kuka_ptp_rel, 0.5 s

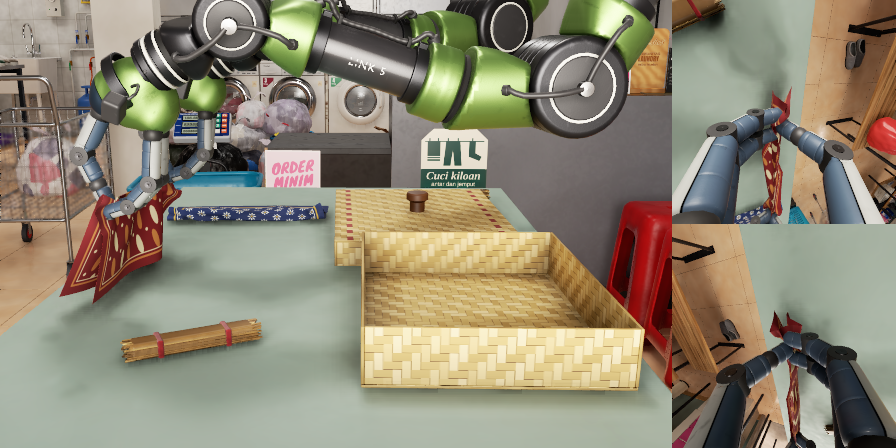R joints -33 40 58 -40 -51 -133, 741 109 918, 34 -1 -94, -94 3 -34, 0, tips 0 1 141, 12 8 146, -12 12 143. L joints 9 25 83 13 -49 165, 749 303 919, 34 -1 -94, 94 -4 34, 0, tips 0 0 141, 12 -10 145, -12 -11 145. Torso joints 617. Base. Camera 464 1038 1088, 6 -97 -25, -100 -6 -1

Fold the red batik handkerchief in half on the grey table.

R: PTP_REL {A1 -1.92, A2 -5.07, A3 2.71, A4 4.65, A5 -4.75, A6 -0.78}
L: PTP_REL {A1 0.73, A2 -5.98, A3 2.58, A4 -1.46, A5 -4.49, A6 0.15}
